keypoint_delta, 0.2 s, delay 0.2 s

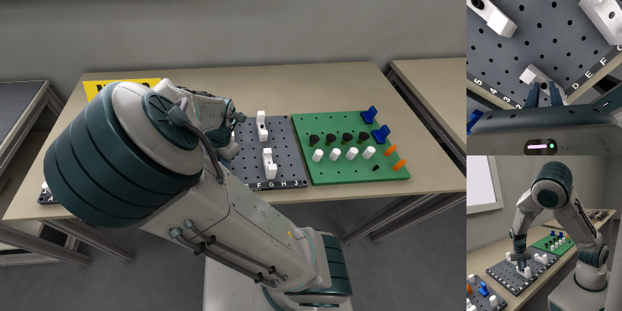R -40 585 389, -1 100 0, 76 1 -65, 19. Base. Head -1 54. Camera 645, 0 81 58, 100 0 0

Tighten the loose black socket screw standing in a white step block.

R499499501492500466509500530 B500500500 E499500
